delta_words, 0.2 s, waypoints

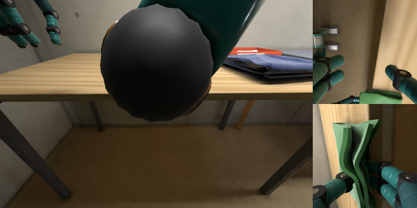R 1 136 289, 0 48 88, 1 88 -48, 5, tips 0 -15 147, 12 8 147, -12 7 148. L -231 11 271, 7 100 -5, -6 6 100, 56, tips 0 37 145, 12 -36 147, -12 -36 147. Base. Head 0 32. Camera 154, 0 53 85, 100 0 0

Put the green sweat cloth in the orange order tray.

R up 15 away 4 tipnear 3 tipleft 1 close 5t500521490i500486494m500485493 L right 0 close 1i500500500m500500500
